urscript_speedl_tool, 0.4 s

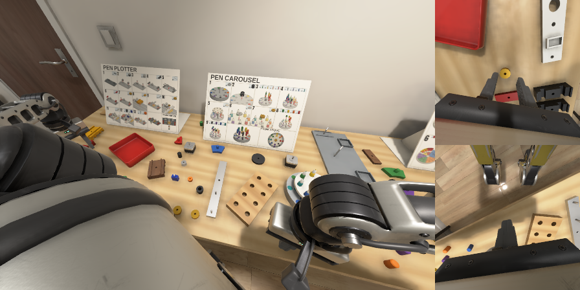R 151 385 73, 0 100 0, -90 0 43, 0. L -551 437 412, 0 100 0, -60 0 -80, 40. Base. Head 40 45. Camera 1270, 0 71 71, 100 0 0

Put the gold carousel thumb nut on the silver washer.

speedl(in_tool([0.000, 0.000, 0.000, 0.00, 0.00, 0.00]), a=5) # right
rq_move(254) # right
speedl(in_tool([-0.007, -0.008, 0.025, 0.00, 0.00, 0.00]), a=5) # left
rq_move(163) # left
set_base([0.000, 0.000, 0.000])
set_head([0.00, 0.00])
